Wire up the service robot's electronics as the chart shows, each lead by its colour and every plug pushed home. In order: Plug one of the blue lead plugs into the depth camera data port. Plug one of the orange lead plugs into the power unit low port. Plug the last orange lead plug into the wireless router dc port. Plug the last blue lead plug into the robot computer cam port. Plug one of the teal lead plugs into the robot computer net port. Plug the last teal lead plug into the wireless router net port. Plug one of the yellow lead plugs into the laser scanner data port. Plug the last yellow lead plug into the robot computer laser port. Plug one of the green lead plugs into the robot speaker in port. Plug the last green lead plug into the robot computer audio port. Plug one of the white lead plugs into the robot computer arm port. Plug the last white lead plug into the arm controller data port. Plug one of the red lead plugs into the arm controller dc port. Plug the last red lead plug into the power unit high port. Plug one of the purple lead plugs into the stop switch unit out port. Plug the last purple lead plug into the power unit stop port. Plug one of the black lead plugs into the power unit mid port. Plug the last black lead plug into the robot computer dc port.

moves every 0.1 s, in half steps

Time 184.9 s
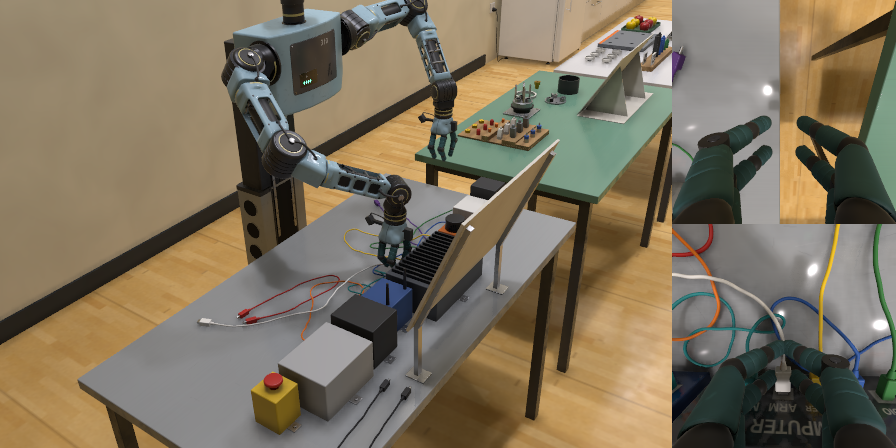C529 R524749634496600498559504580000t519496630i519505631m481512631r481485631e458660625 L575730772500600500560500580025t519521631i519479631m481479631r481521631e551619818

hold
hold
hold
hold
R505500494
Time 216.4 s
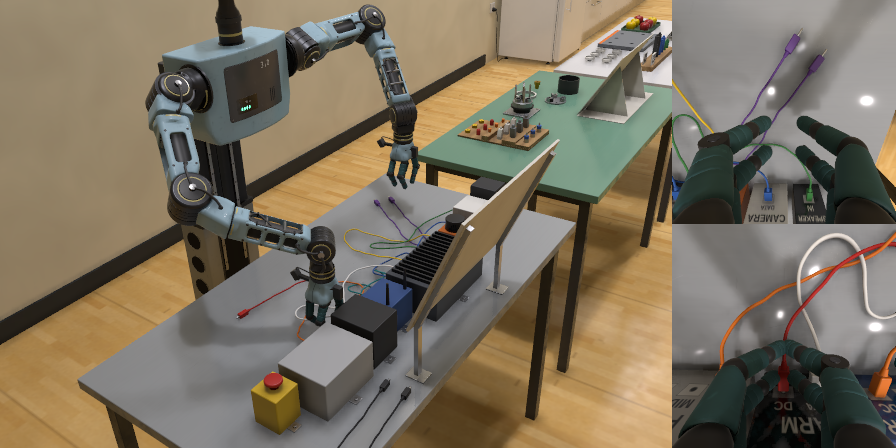C529 R479749572498600501557500582000t518497630i519506631m481510630r481488630e410662574 L539730724500600500560500580025t519521631i519479631m481479631r481521631e515619770

R503500495
R505500494
R510500489
R513500486
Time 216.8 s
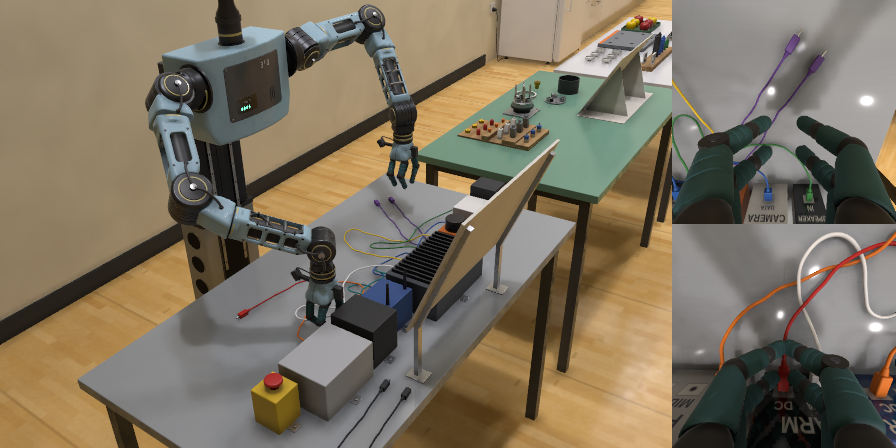C529 R479749572498600501557500582000t518497630i519506631m481511630r481488630e411662574 L538730724500600500560500580025t519521631i519479631m481479631r481521631e515619770

R515498487
hold
R502500496
R492500503
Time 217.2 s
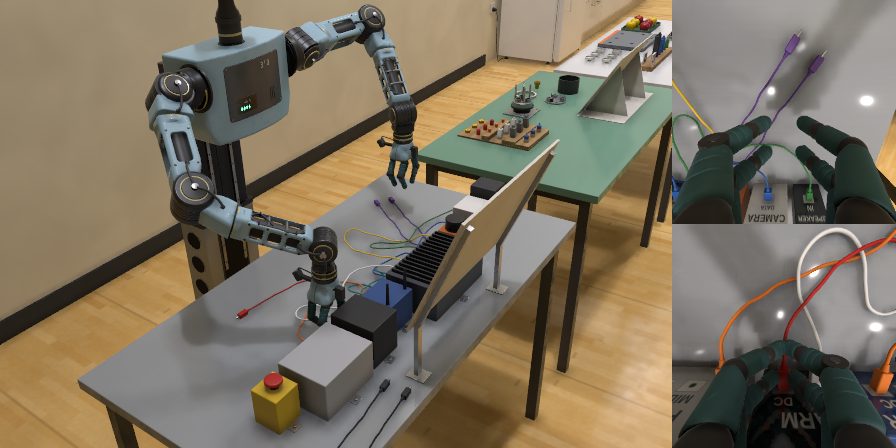C529 R480749571498600501557500582000t518497630i519506631m481510630r481488630e412662574 L538730724500600500560500580025t519521631i519479631m481479631r481521631e515619770

R492500503
R492500503
hold
hold
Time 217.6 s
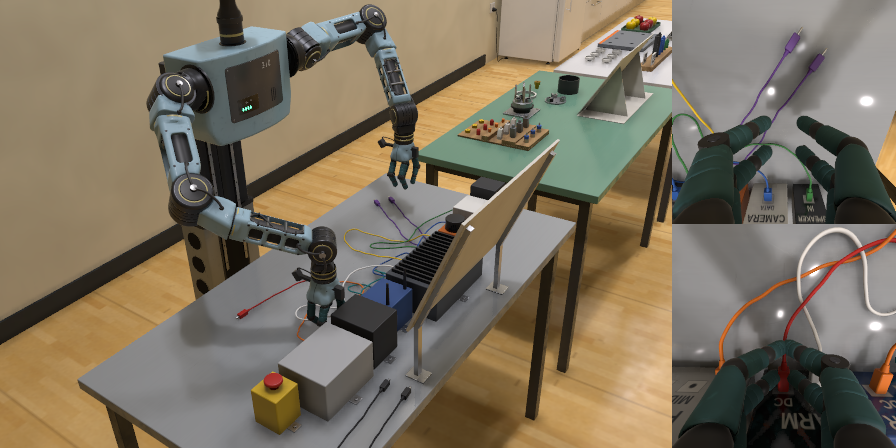C529 R480749571498600501557500582000t518497630i519506631m481510630r481488630e410662574 L539731724500600500560500580025t519521631i519479631m481479631r481521631e515619770

hold
R495500502t500526482i500461467m500462471r500537473
R496500500t500511492i500478485m500477487r500522488
Rt500492499i500503497m500500498r500501498
R498500499t500485501i500513500m500508501r500493501
Rt500485501i500516500m500509500r500492501
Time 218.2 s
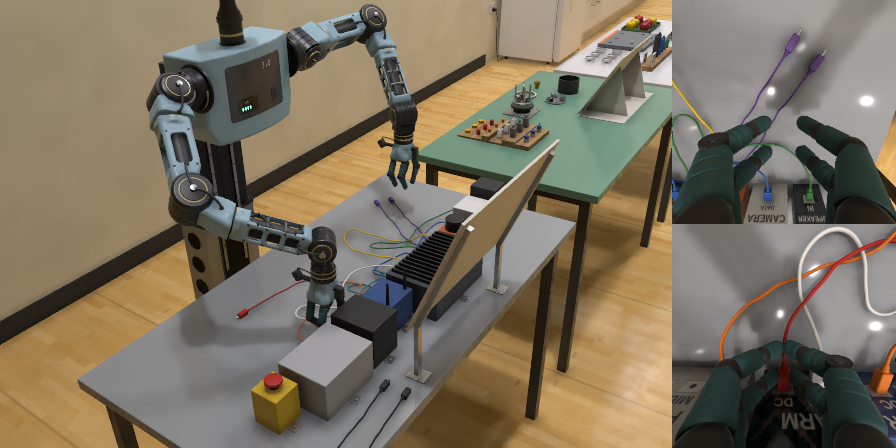C529 R479749571498600501557500582002t518490630i519508630m481513630r481486630e410662574 L539730724500600500560500580025t519521631i519479631m481479631r481521631e515619770

R497492501t500491501i500515501m500509501r500492501
R491470505499506497500i500506501m500504501r500496501
R479448512497516496500i500501500m500501500r500499500e466478475
R444450533497548496500i500498500m500499500r500501500e433478472
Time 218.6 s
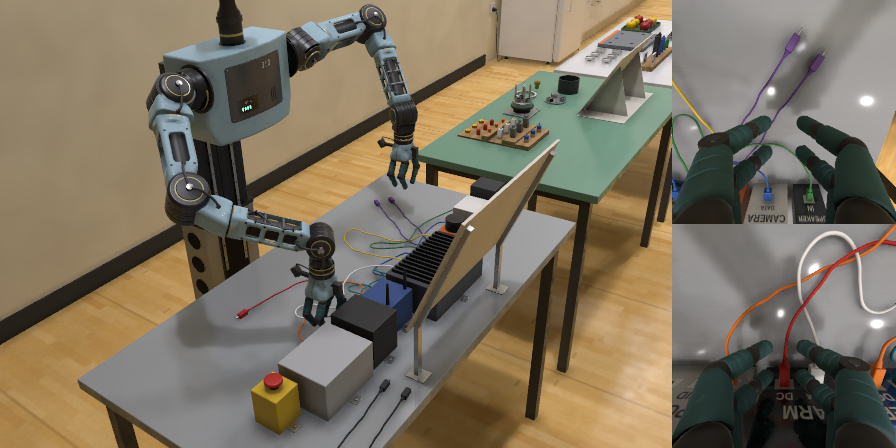C529 R479745572499600500560500580023t518481631i519521631m481520631r481480631e408661572 L539731724500600500560500580025t519521631i519479631m481479631r481521631e515619770

R408466553499582497500i500499500r500501500
R379486571501608498500
R368498581502622501500
R363506583502628501500
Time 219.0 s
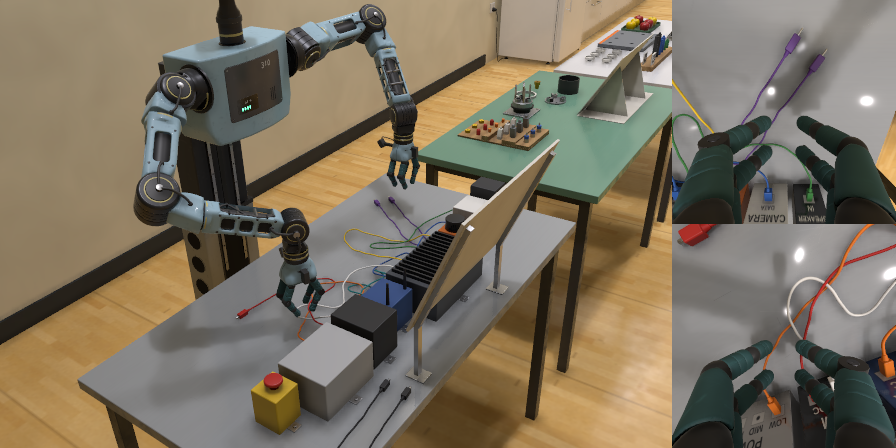C529 R462741582501600499592500539022t518481631i519520631m481520631r481481631e391659569 L539730724500600500560500580025t519521631i519479631m481479631r481521631e515619770

R363508583502630501500
R364508584502628501500
R368508581502622501500
R387506570502606501500
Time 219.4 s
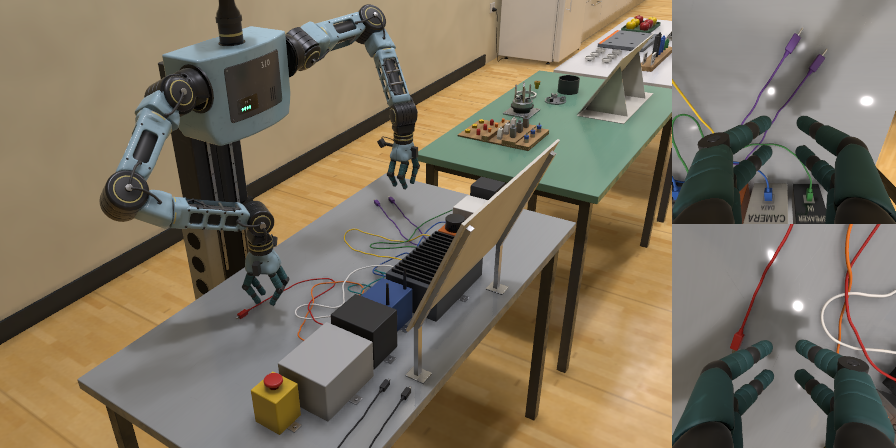C529 R440742595500600499595500468022t518481631i519520631m481520631r481481631e374657572 L539730724500600500560500580025t519521631i519479631m481479631r481521631e515619770

R411506555502584501500
R443504535502554501500
hold
hold
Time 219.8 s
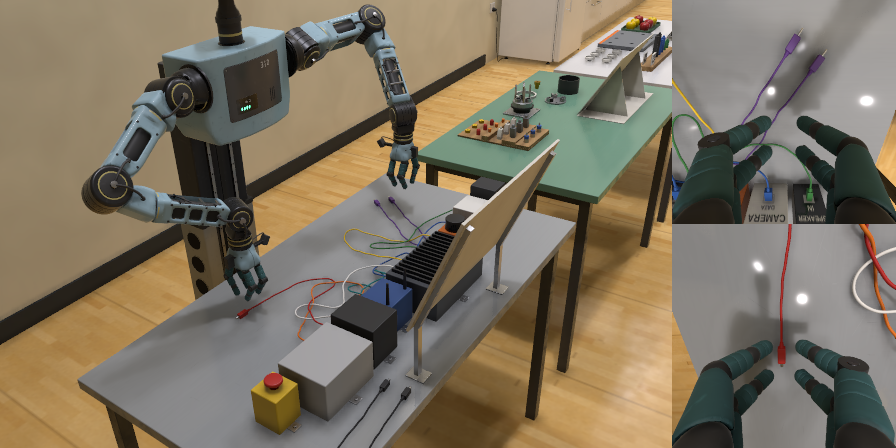C529 R428743602500600500576500435022t518481631i519520631m481520631r481481631e367654573 L539730724500600500560500580025t519521631i519479631m481479631r481521631e515619770

hold
hold
hold
hold
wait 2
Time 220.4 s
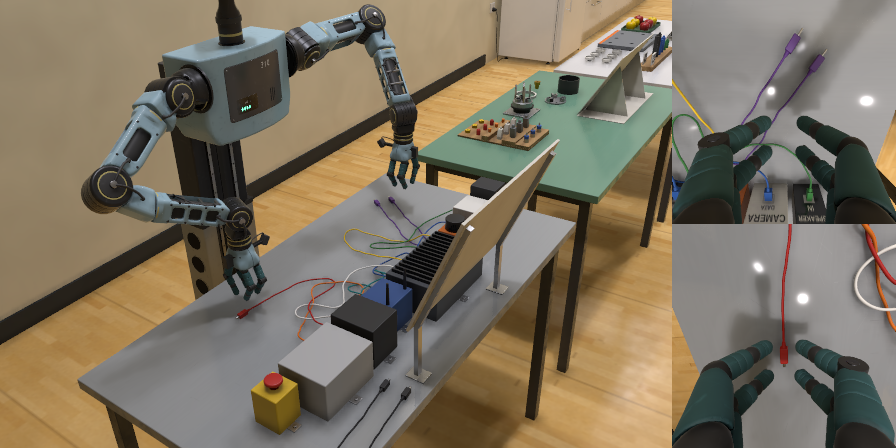C529 R428743603500600500575500434022t518481631i519520631m481520631r481481631e366654573 L539730724500600500560500580025t519521631i519479631m481479631r481521631e515619770

R497528501498498499500
R496554503498496499500
R496572503e516532512
R496570503t500499500
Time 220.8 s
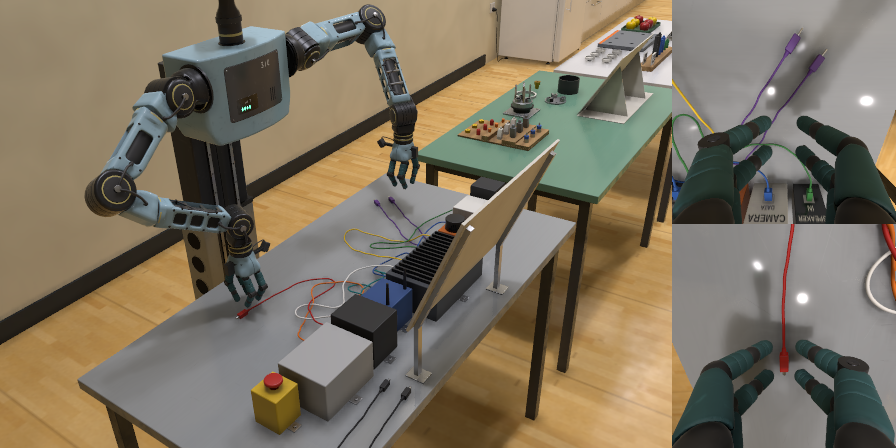C529 R428750603500600500576500435022t518481631i519520631m481520631r481481631e368657575 L539730724500600500560500580025t519521631i519479631m481479631r481521631e515619770

R497554501t500504499i500492498m500492498r500508498
R497534501t500504500i500496500m500495500r500504500
R497516501i500496500r500504500
Rt500503501i500497501m500497501r500503501
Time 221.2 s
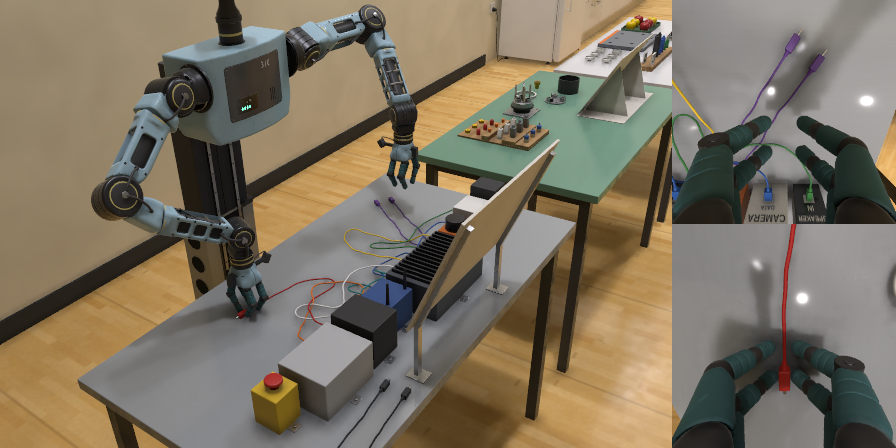C529 R428757603500600499577500436015t518484630i519515630m481515631r481485630e370661576 L539730724500600500560500580025t519521631i519479631m481479631r481521631e515619770

Rt500503501i500497501m500496501r500504501
Rt500504500i500496500
Rt500505500i500495500m500499500r500501500
Rt500505500i500495500m500500499r500500499
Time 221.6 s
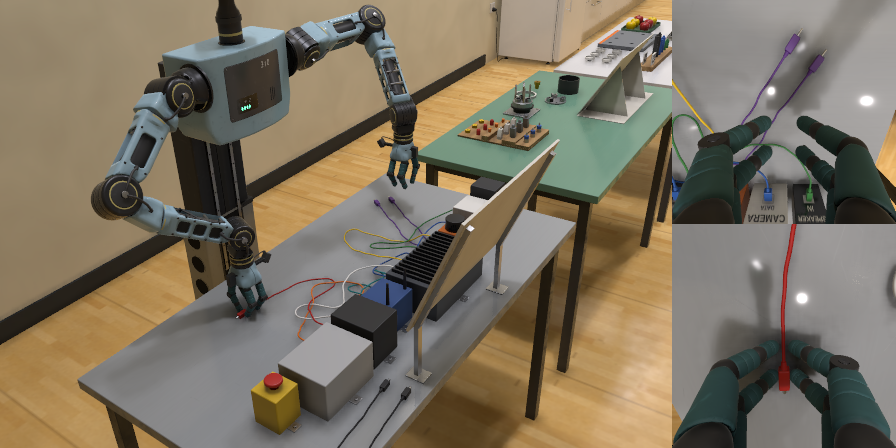C529 R428757603500600499577500436007t518488631i519512631m481513632r481486632e370661576 L539730724500600500560500580025t519521631i519479631m481479631r481521631e514620770

Rt500505500i500495500
Rt500505500i500495500
Rt500505500i500495500
Rt500505500i500495500
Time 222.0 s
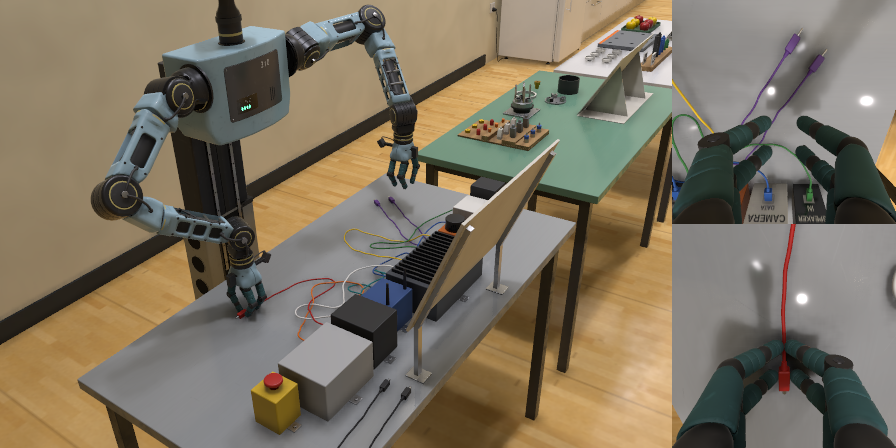C529 R428757603500600500577500436000t518492631i519508631m481514631r481486631e370660576 L539730724500600500560500580025t519521631i519479631m481479631r481521631e514619770

Rt500506499i500494499
Rt500507499i500493499
Rt500508496i500489495m500492497r500507497
Rt500519489i500472483m500474487r500525487
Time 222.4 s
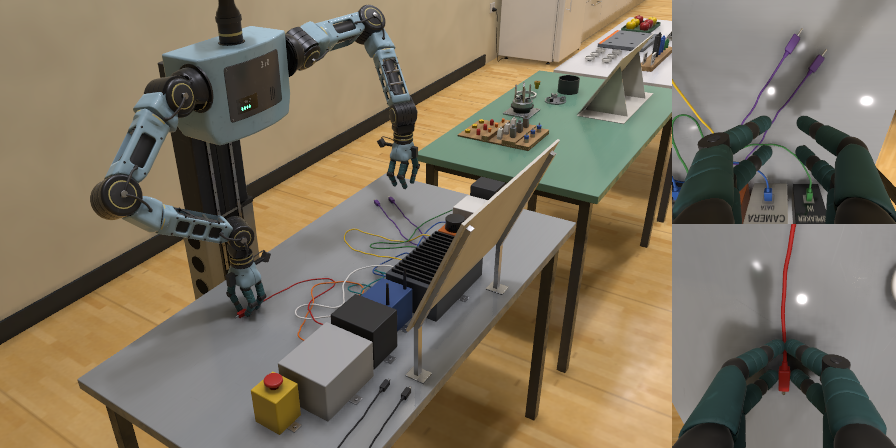C529 R428757603500600500577500436000t518493633i519508633m481514631r481487631e369660576 L539730724500600500560500580025t519521631i519479631m481479631r481521631e514619770

Rt500529480i500458467m500461474r500538474
R496500500t500532477i500455461m500459468r500541469
R495474502
R497444496500496500500i500457462
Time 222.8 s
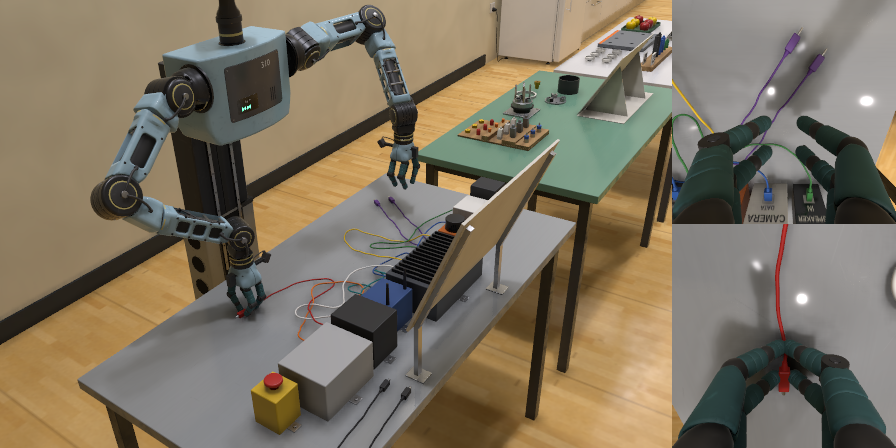C529 R428756603500600500577500436000t518495631i519505631m481511630r481489630e369660576 L539730724500600500560500580025t519521631i519479631m481479631r481521631e515619770

R507416472500474500500
R517412442500448500500
R530434406502416501500
R539462377502390501500
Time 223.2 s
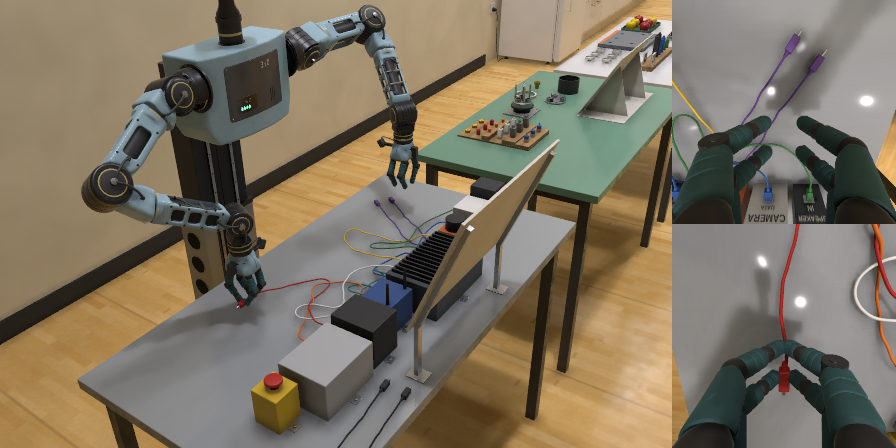C529 R430743595500600500590500456000t519495631i519505631m481511630r481489630e368651571 L539730724500600500560500580025t519521631i519479631m481479631r481521631e514619770

R544484357502374501500
R547494347502366501500
R549498348502364501500
R550500351502368501500
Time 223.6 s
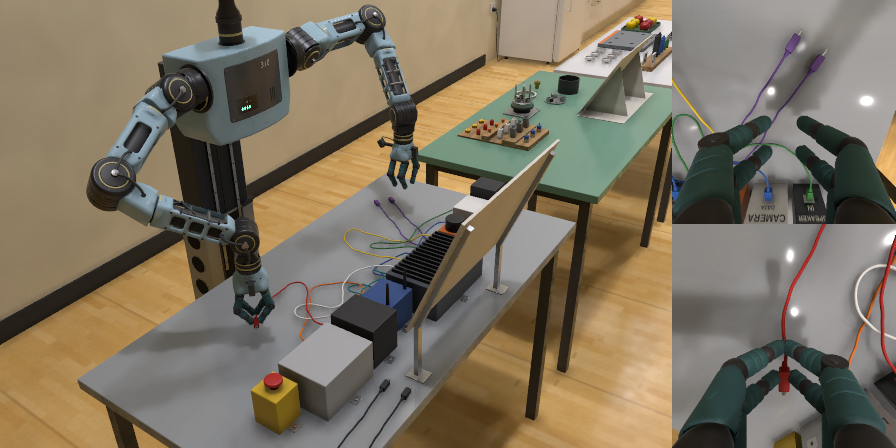C529 R438742571499600502596501528000t519495631i519505631m481511630r481489630e372648568 L539730724500600500560500580025t519521631i519479631m481479631r481521631e515619770

R552510363501384498500
R555520380500406500500
R556532407498436499500
R549536435498464499500
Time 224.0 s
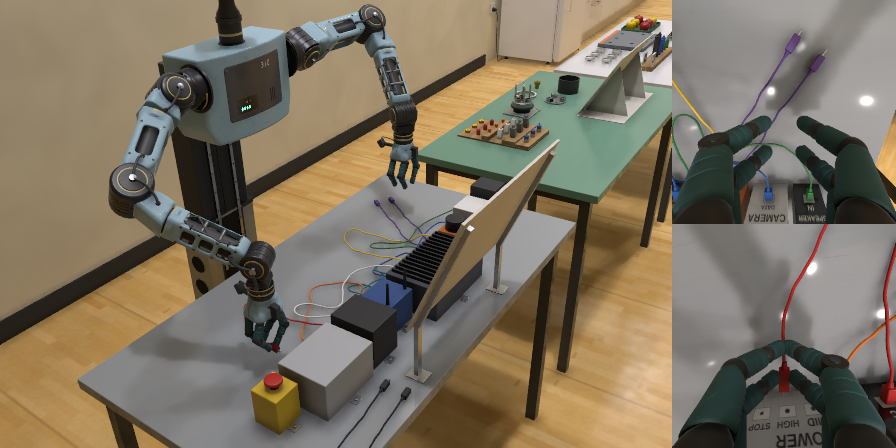C529 R447745550498600503566499575000t518496631i519505631m481511630r481489630e384653567 L539730724500600500560500580025t519521631i519479631m481479631r481521631e515619770

R533528463
hold
R504506497497498501500
hold
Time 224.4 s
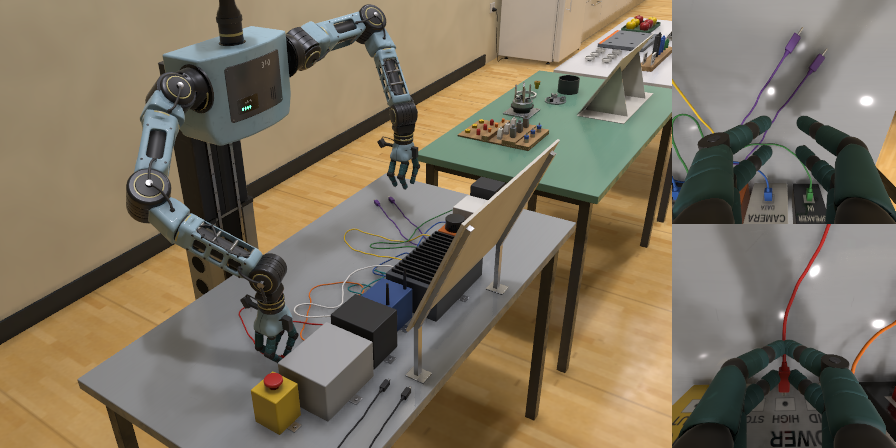C529 R452748545498600502560500580000t518496631i519505631m481511630r481489630e390656568 L539730724500600500560500580025t519521631i519479631m481479631r481521631e515619770

hold
R499500502498500499500
hold
hold
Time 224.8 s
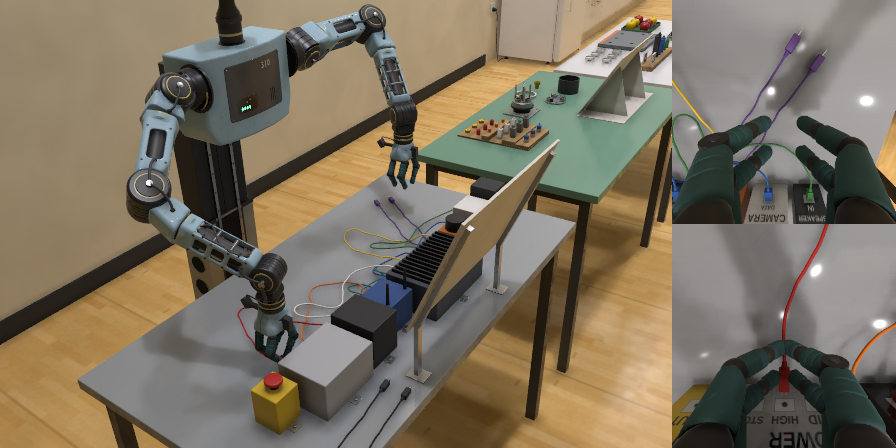C529 R452749545498600501560500580000t518496631i519505631m481511630r481489630e390656568 L539730724500600500560500580025t519521631i519479631m481479631r481521631e515619770

hold
hold
R505500494503498504500
R512498488506496505500
R518498486
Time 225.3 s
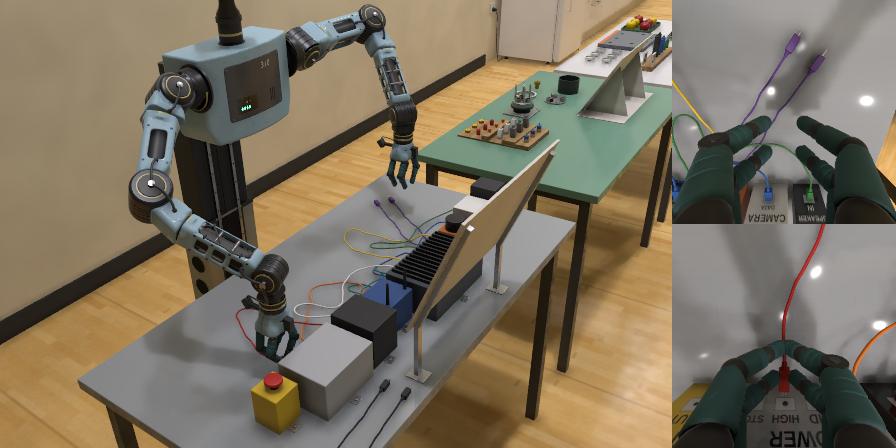C529 R452749545497600503559500580000t518496631i519505631m481511630r481489630e392656568 L539730724500600500560500580025t519521631i519479631m481479631r481521631e515619770

R517498488503496504500
R513498491
R511498492
R511500492
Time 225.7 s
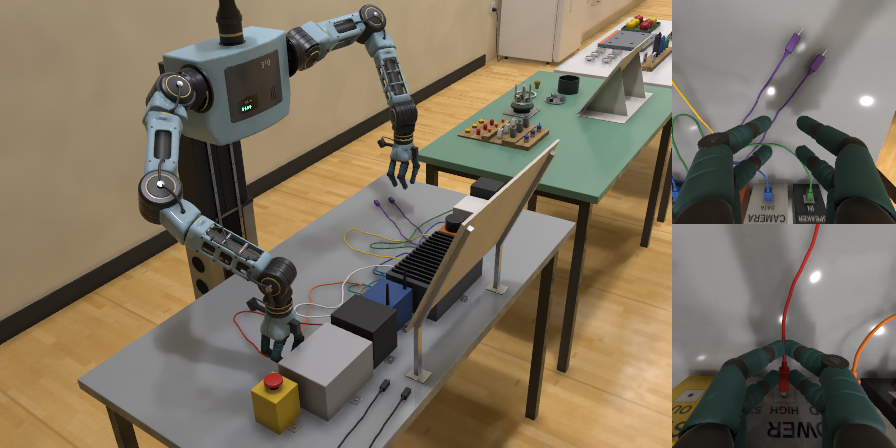C529 R455749543495600504558500581000t518496631i519505631m481511630r481489630e396657568 L539730724500600500560500580025t519521631i519479631m481479631r481521631e515619770

R508498493
R507498495
hold
hold
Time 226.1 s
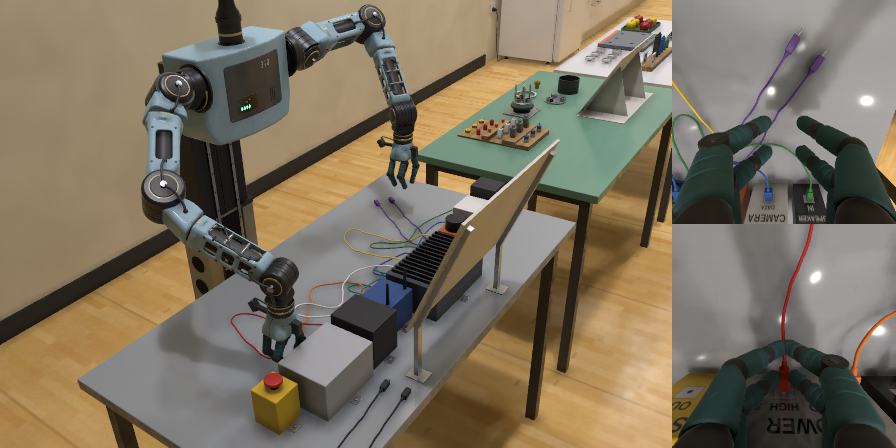C529 R456748542495600504558500581000t518496631i519505631m481511630r481489630e398658569 L538730724500600500560500580025t519521631i519479631m481479631r481521631e515619770

hold
R504500495
R507500495
R511498492
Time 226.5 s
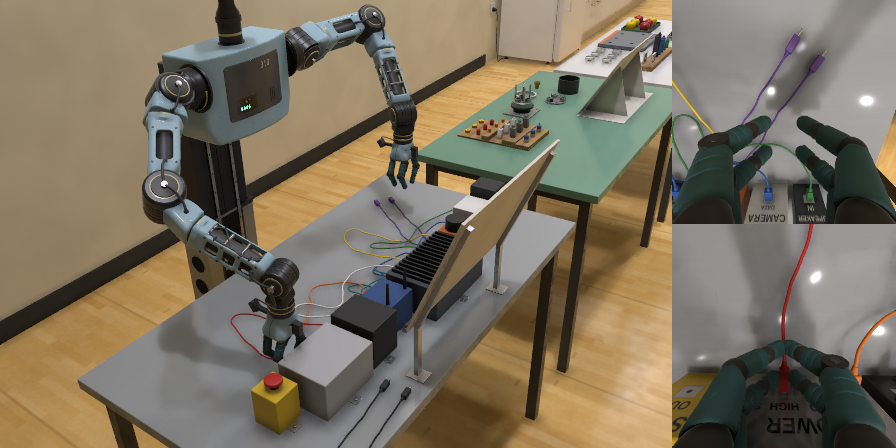C529 R456749542494600504558500581000t518496631i519505631m481511630r481489630e398658569 L538730724500600500560500580025t519521631i519479631m481479631r481521631e515619770

R514498489
R515498487
hold
R504500497
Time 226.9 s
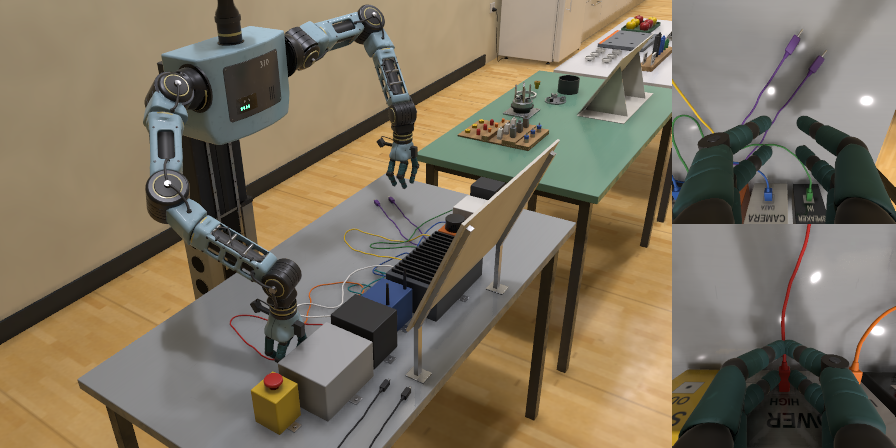C529 R457749541494600504558500582000t518496631i519505631m481511630r481489630e400658569 L538730724500600500560500580025t519521631i519479631m481479631r481521631e514619770

R493498505
R491498505
hold
hold
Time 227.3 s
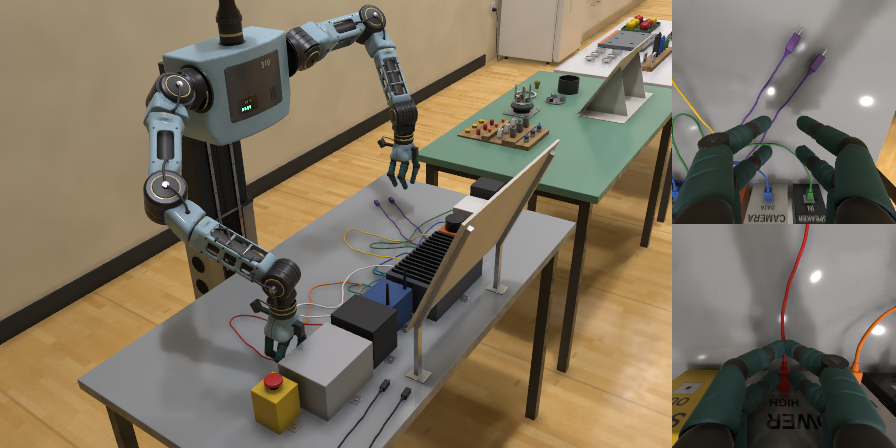C529 R457749541495600504558500581000t518496631i519505631m481511630r481489630e398658569 L539730723500600500560500580025t519521631i519479631m481479631r481521631e515619770

hold
Rt500529479i500459463m500460469r500539470 L490502506500478500500t500499500i500501500m500501500r500498500
R496498503t500520486i500468476m500468479r500531480 L486506511500452500500t500496499i500506498m500506498r500493498
R497498501t500501496i500492493m500489494r500510495 L476512517500418500500t500499500i500501500m500501500r500499500
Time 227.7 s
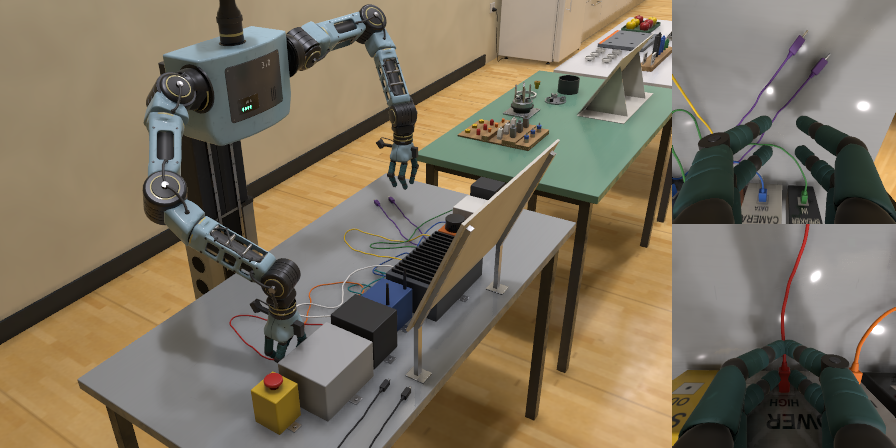C529 R457749541495600504558500581000t518496630i519505631m481511630r481489630e398658569 L538731724500600500551500586023t519520631i519480631m481480631r481519631e515619770

Rt500487500i500511499m500506500r500494501 L472516522500394500500
R497496501t500486501i500515500m500508501r500492501 L468518525500380500500
R497492501i500516501m500508501r500491501 L466518524500374500500
R491470505496502494500i500509501r500494501e471480486 L466520526500372500500
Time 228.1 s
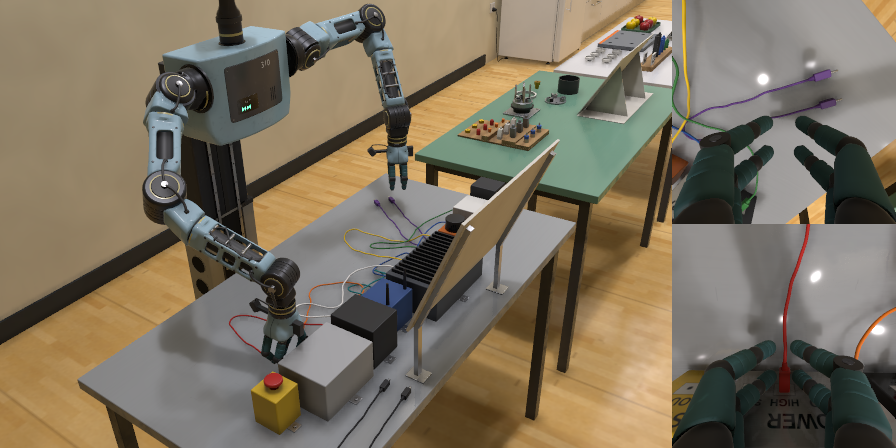C529 R457748541495600504558500581017t518483631i519517630m481518631r481482631e398658569 L533734728500600500490500599022t519519631i519481631m481481631r481519631e514618770

R477448511493504492500i500503500m500502500r500498500e439464479 L466520524500370500500
R440438524494504490500e402448477 L466520526500370500500
R399440534t500498500i500501500m500501500r500499500 L466518526500368500500
R368450543 L466518526500370500500
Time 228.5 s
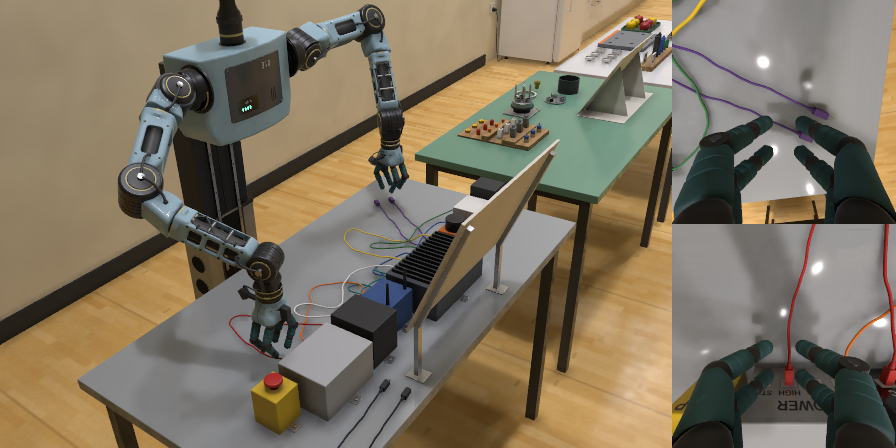C529 R449740544500600500560501580023t518481631i519520631m481520631r481480631e384650565 L528738732500600500425500566022t519519631i519481631m481481631r481520631e513619771

R353458547 L466520526500370500500
R350464550 L466520524500370500500
R355468548502500501500 L469520523500374500500
R374474541 L474518521501392498500
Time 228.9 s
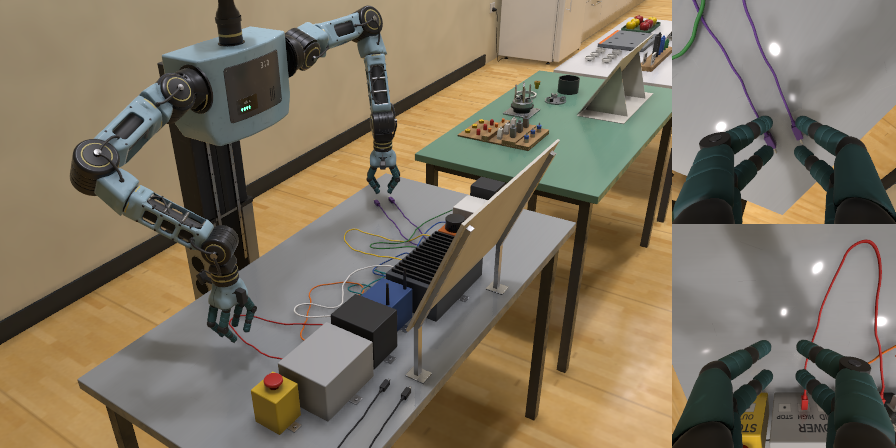C529 R426733551501600499560501580025t518479631i519521631m481521631r481479631e364635567 L523741736500600500400500498022t519519631i519481631m481481631r481520631e512620772

R399480534 L481514517501414498500
R436486522 L486508511500446500500
hold
L496500503500490500500
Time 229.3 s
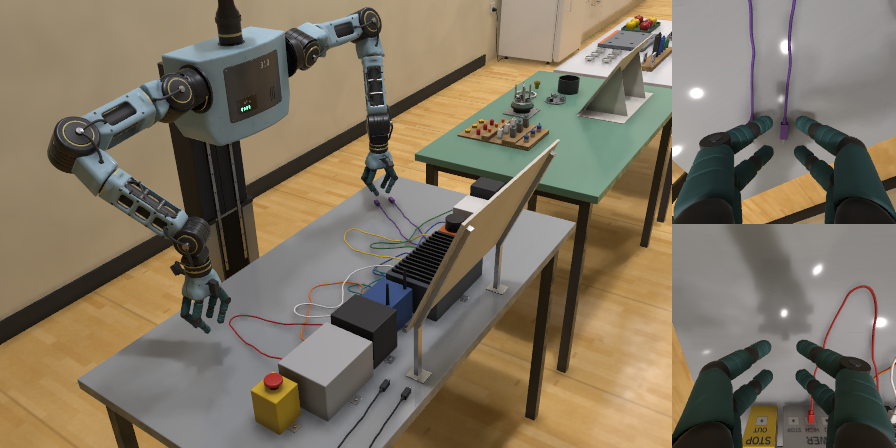C529 R413730556500600499560500580025t518479631i519521631m481521631r481479631e356626570 L520743738500600500408500461022t519519631i519481631m481481631r481520631e512621773

hold
R497500501
hold
hold
hold
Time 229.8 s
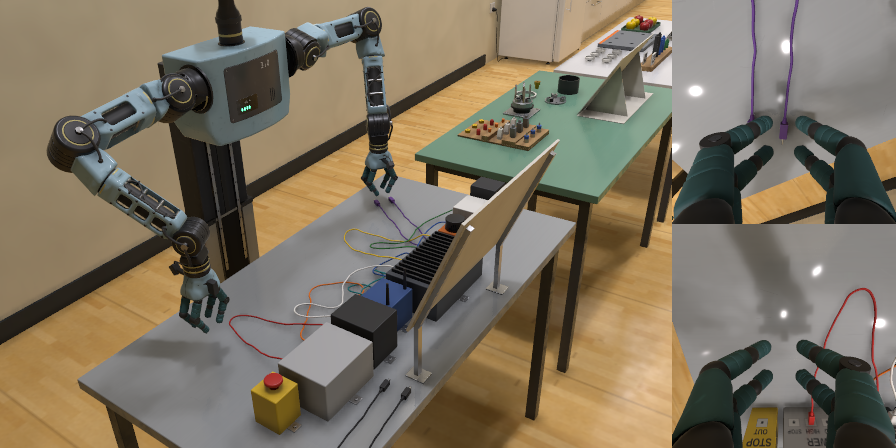C529 R412730556500600500560500580025t518479631i519521631m481521631r481479631e356625570 L520743738500600500408500460022t519519631i519481631m481481631r481520631e512620773

hold
L498528499500508500500
L498556499500514500500
L498574499500514500500
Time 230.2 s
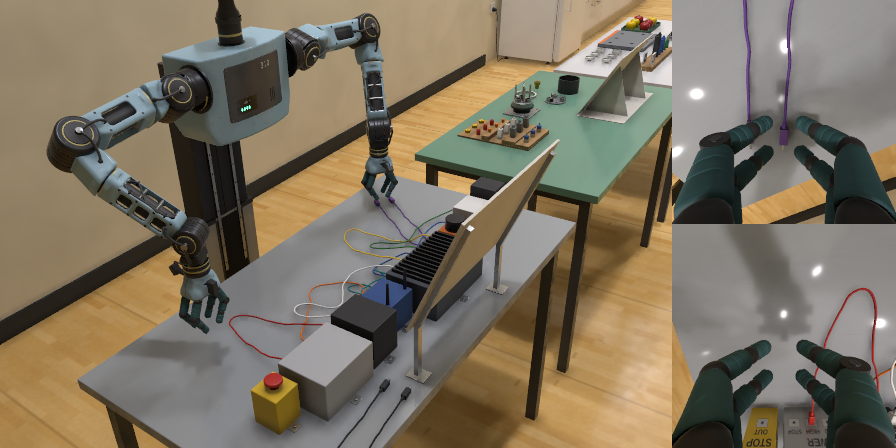C529 R412731556500600500560500580025t518479631i519521631m481521631r481479631e356626570 L520748737500600500407500464022t519519631i519481631m481481631r481520631e511625774

L497572501t500499500i500501500m500501500r500499500
L497554501t500495499i500507498m500507498r500492498
L497534501t500495500i500504500m500504500r500495500
Lt500495500i500504500m500504500r500495500
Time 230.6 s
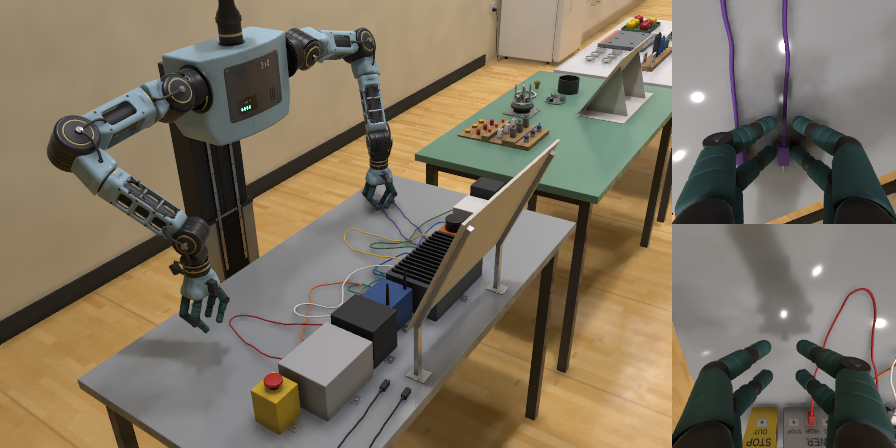C529 R412730556500600500560500580025t518479631i519521631m481521631r481479631e356625570 L520757737500600500406500466014t519515631i519485630m481485630r481515631e507636775

Lt500496501i500503501m500503501r500497501
Lt500496501i500504501m500503501r500496501
Lt500495500i500504500m500504500r500495500
Lt500494500i500505500m500499500r500500499
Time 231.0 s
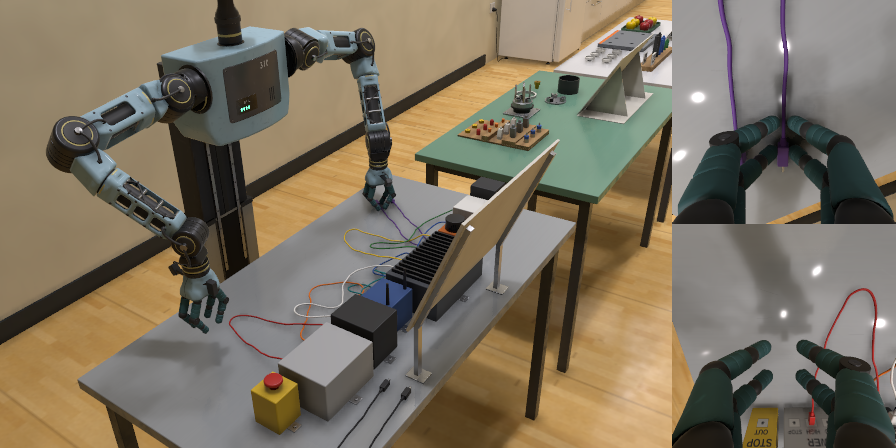C529 R412731556500600500560500580025t518479631i519521631m481521631r481479631e356626570 L520757737500600500406500467005t519510631i519488631m481486632r481513632e507637775

Lt500494500i500505500
Lt500495500i500505500r500500499
Lt500495500i500505500
Lt500494500i500506500r500501501
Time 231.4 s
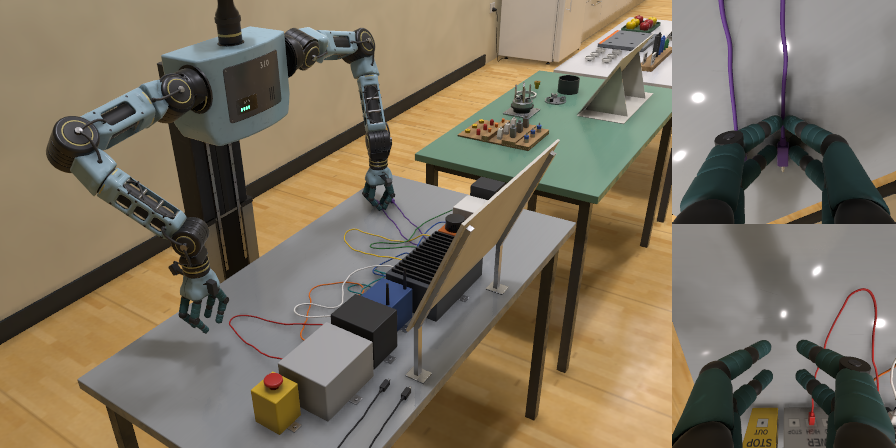C529 R412731556500600500560500580025t518479631i519521631m481521631r481479631e356626570 L520757737500600500406500467000t519506632i519491632m481485631r481513631e507637775

Lt500493499i500507499r500501500
L501506503i500508499
Lt500488494i500516492m500513495r500487495
Lt500477486i500533479m500530484r500470484
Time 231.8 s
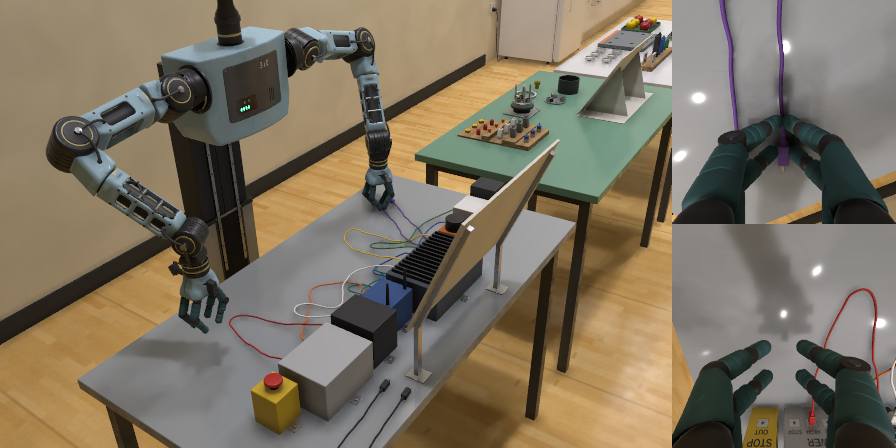C529 R412731556500600500560500580025t518479631i519521631m481521631r481479631e356626570 L520757737500600500406500467000t519505633i519492633m481487631r481512630e507636775

Lt500468476i500544462m500541470r500459470
Lt500467475i500545460m500541468r500459468
L497500501i500544461
L497478501t500471478
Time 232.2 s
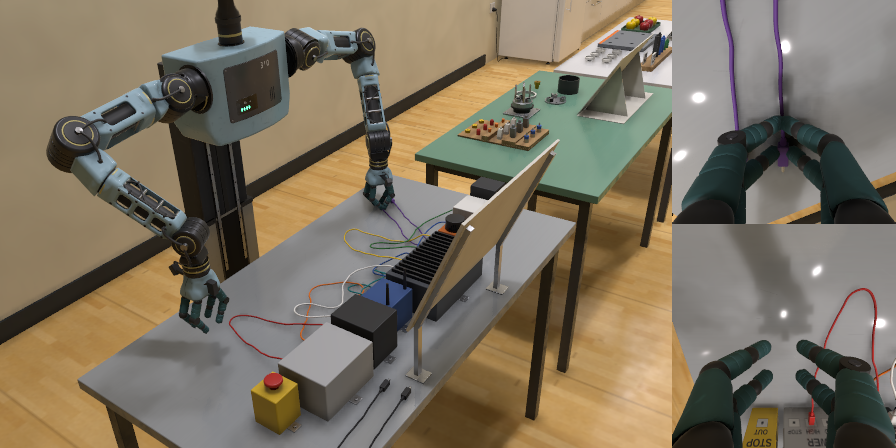C529 R412731556500600500560500580025t518479631i519521631m481521631r481479631e356626570 L520757737500600500406500467000t519502631i519493632m481488630r481510630e507637775

L497452501
L490426502500496500500
L471418504500488500500
L430440506500470500500
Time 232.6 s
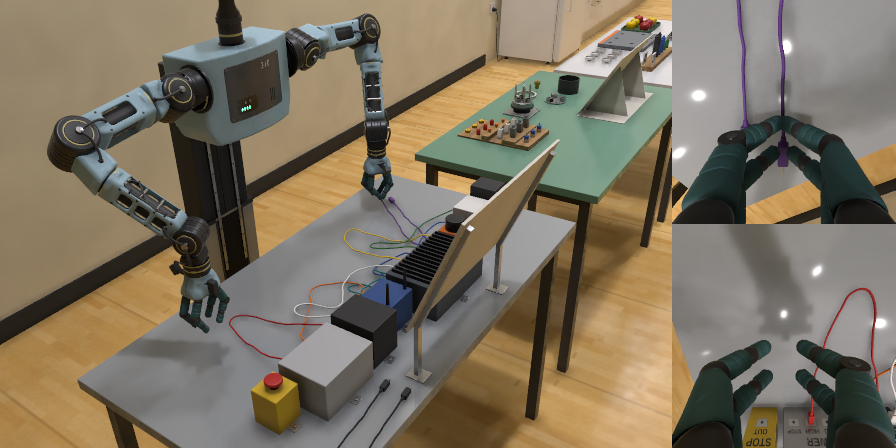C529 R413730556500600500560500580025t518479631i519521631m481521631r481479631e356626570 L518746738501600500407501463000t519502630i519493632m481488630r481510630e510625774

L394470503499454502500
L373492479499448502500
L369502448499450502500
L378504417499458502500
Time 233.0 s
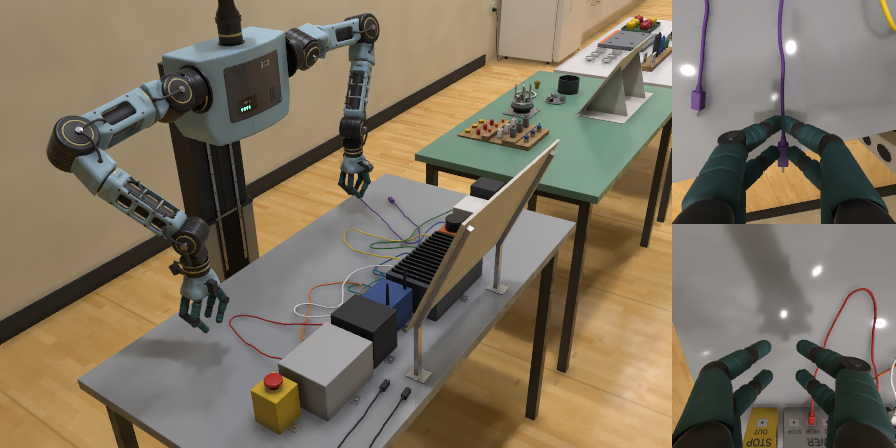C529 R412730556500600500560500580025t518479631i519521631m481521631r481479631e356625570 L498744733500600500421500439000t519502630i519493632m481488630r481510630e510624774

L387502399500464500500
L394500387500470500500
L402500382500472500500
L405498379499474502500
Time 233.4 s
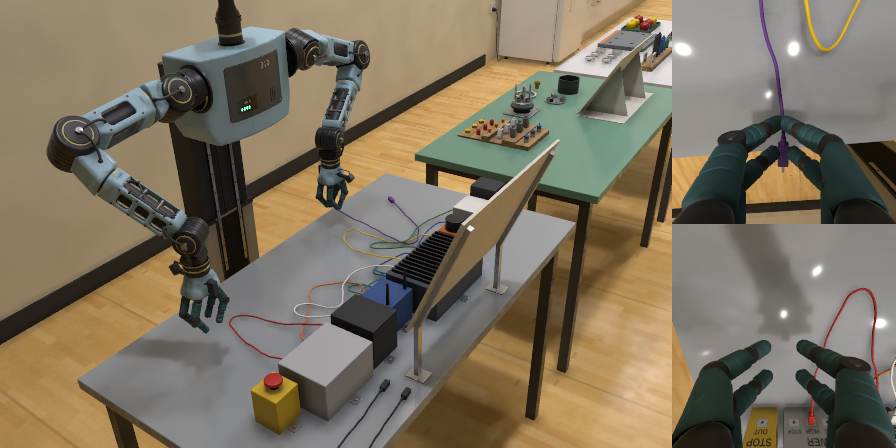C529 R412730556500600500560500580025t518479631i519521631m481521631r481479631e356625570 L481744714500600500433500426000t519502630i519493632m481488630r481510630e502645775

L410498377500474500500
L421494369498472499500e389652444
L436492361498470499500e359646428
L452490355498468499500e335632410
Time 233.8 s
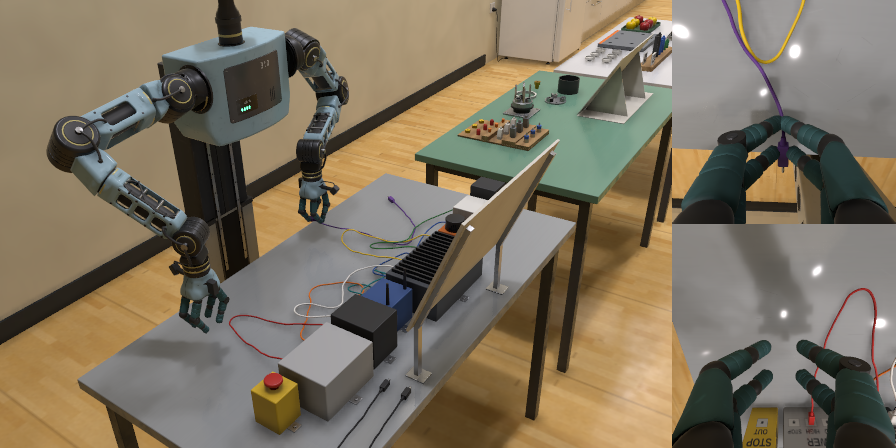C529 R412730556500600500560500580025t518479631i519521631m481521631r481479631e356626571 L469744692500600500446500416000t519502630i519493632m481488630r481510630e486670768

L464488354500466500500e333610386
L473488354500466500500e349586367
L475490359500468500500e363560356
L473502376498472499500e387534370
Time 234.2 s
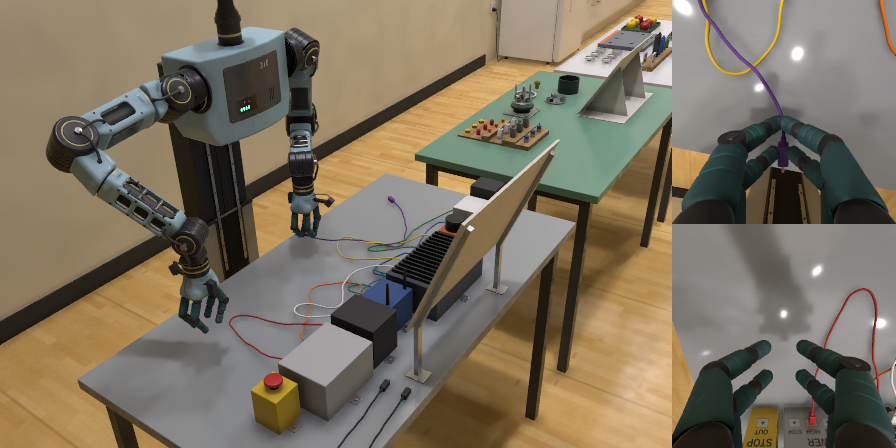C529 R412731555500600500560500580025t518479631i519521631m481521631r481479631e356625570 L464742668500600501463500407000t519502630i519493632m481488630r481510630e460686747

L467518402498478499500e408514396
L463534442498484499500e428498437
L459544478e449492473
L459552502
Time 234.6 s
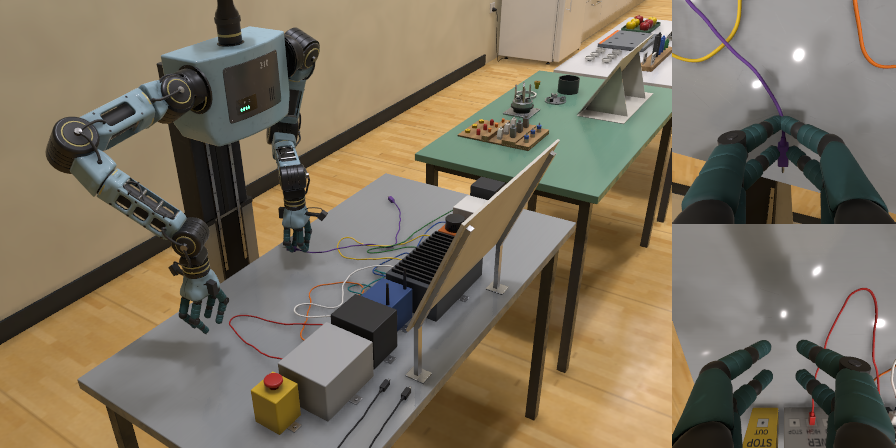C529 R412731555500600500560500580025t518479631i519521631m481521631r481479631e356625570 L458748658500600501471501404000t519502630i519493632m481488630r481510630e447688733

L461554512
L463550513
L467544513e482494505
L478530509e483494503
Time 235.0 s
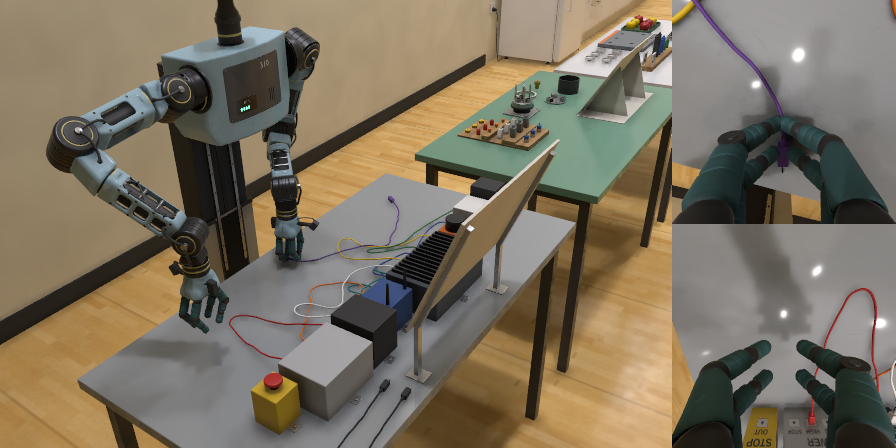C529 R412731556500600500560500580025t518479631i519521631m481521631r481479631e356625570 L452756660500600500471500404000t519502630i519493632m481488630r481510630e444686734

L488516506t500472479i500543462m500540469r500461469
L496506505t500481487i500534475m500532480r500469480
Lt500501497i500510493m500511495r500490495
Lt500516501i500490499m500494501r500507501
